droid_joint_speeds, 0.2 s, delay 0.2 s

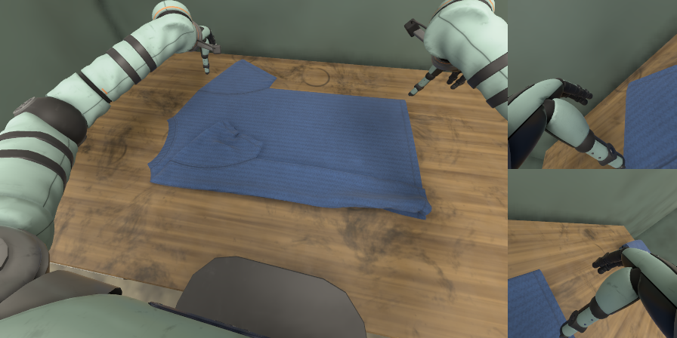R joints 72 43 -45 76 77 -129 142, 653 -275 128, 9 1 -100, 47 -88 3, 81, tips 13 -11 103, 18 89 104, 3 90 105. L joints 60 52 -39 79 55 -71 65, 697 301 104, 21 3 -98, -97 -14 -21, 81, tips 13 11 103, 18 -89 104, 4 -89 106. Torso joints 209. Base. Head 14 52. Camera 152 19 511, 45 15 -88, 24 -97 -4

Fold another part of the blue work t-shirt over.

[0.00, 0.00, 0.00, 0.00, 0.00, 0.00, 0.00, 0.00, 0.000, 0.000, 0.000, 0.000, 0.000, 0.000, 0.000, 0.000, 0.000, 0.00, 0.00, 0.00, 0.00, 0.00, 0.00, 0.00, 0.00, 0.000, 0.000, 0.000, 0.000, 0.000, 0.000, 0.000, 0.000, 0.000, 0.000, 0.026, 0.026, 0.00, 0.00, 0.00]
